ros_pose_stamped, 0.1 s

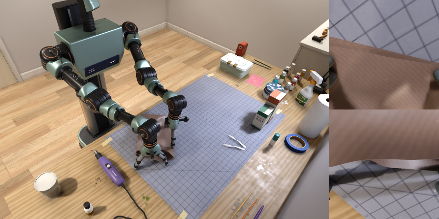R 703 -150 14, 9 -5 -99, 53 85 1, 126, tips 0 -75 145, 12 74 146, -12 74 146. L 637 45 15, -6 -6 -100, 82 -58 -1, 124, tips 0 72 145, 12 -70 146, -12 -69 146. Camera 1114 -515 916, -49 52 -70, 70 71 4
right_pose: {position: {x: 0.7030, y: -0.1497, z: 0.0144}, orientation: {x: 0.276, y: 0.960, z: -0.011, w: 0.051}}
right_gripper: {position: 0.1261}
right_thumb: {thumb_x: 0.0000, thumb_y: -0.0753, thumb_z: 0.1455}
right_index: {index_x: 0.0115, index_y: 0.0744, index_z: 0.1462}
right_middle: {middle_x: -0.0115, middle_y: 0.0739, middle_z: 0.1462}
left_pose: {position: {x: 0.6371, y: 0.0454, z: 0.0153}, orientation: {x: 0.887, y: 0.459, z: -0.040, w: 0.016}}
left_gripper: {position: 0.1244}
left_thumb: {thumb_x: 0.0000, thumb_y: 0.0717, thumb_z: 0.1446}
left_index: {index_x: 0.0115, index_y: -0.0703, index_z: 0.1460}
left_middle: {middle_x: -0.0115, middle_y: -0.0693, middle_z: 0.1465}

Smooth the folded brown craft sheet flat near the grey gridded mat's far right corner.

right_pose: {position: {x: 0.7033, y: -0.1498, z: 0.0103}, orientation: {x: 0.276, y: 0.960, z: -0.014, w: 0.049}}
right_thumb: {thumb_x: 0.0000, thumb_y: -0.0741, thumb_z: 0.1456}
right_index: {index_x: 0.0115, index_y: 0.0736, index_z: 0.1469}
right_middle: {middle_x: -0.0115, middle_y: 0.0740, middle_z: 0.1462}
left_pose: {position: {x: 0.6359, y: 0.0454, z: 0.0073}, orientation: {x: 0.887, y: 0.460, z: -0.042, w: 0.006}}
left_gripper: {position: 0.1086}
left_thumb: {thumb_x: 0.0000, thumb_y: 0.0674, thumb_z: 0.1458}
left_index: {index_x: 0.0115, index_y: -0.0593, index_z: 0.1500}
left_middle: {middle_x: -0.0115, middle_y: -0.0703, middle_z: 0.1456}
